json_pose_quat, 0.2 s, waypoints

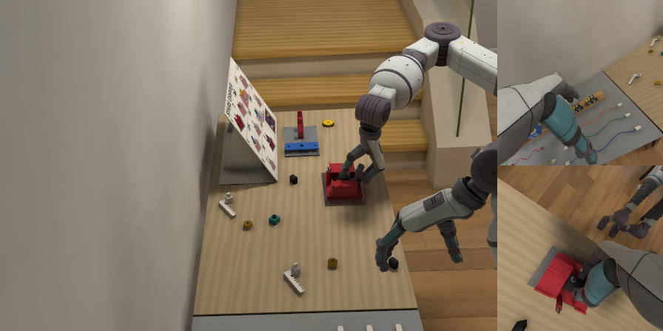R 673 -285 57, 67 0 -74, -74 3 -67, 8, tips 21 37 153, 24 76 155, 8 53 89. L 614 432 350, 0 0 -100, -100 0 0, 119, tips 21 14 152, 30 -130 154, 6 -130 154. Base. Camera 872 1467 1257, 5 -84 -54, -100 -2 -7
{"right": {"position": [0.673, -0.285, 0.057], "rotation": [0.257, -0.649, 0.671, -0.250], "gripper": 0.008, "thumb": [0.021, 0.037, 0.153], "index": [0.024, 0.076, 0.155], "middle": [0.008, 0.053, 0.089]}, "left": {"position": [0.614, 0.432, 0.350], "rotation": [0.000, 0.707, -0.707, 0.000], "gripper": 0.119, "thumb": [0.021, 0.014, 0.152], "index": [0.030, -0.130, 0.154], "middle": [0.006, -0.130, 0.154]}, "base": [0.000, 0.000, 0.000]}

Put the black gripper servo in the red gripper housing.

{"right": {"position": [0.673, -0.285, 0.058], "gripper": 0.000, "thumb": [0.022, 0.051, 0.149], "index": [0.026, 0.062, 0.150], "middle": [0.009, 0.054, 0.085]}}
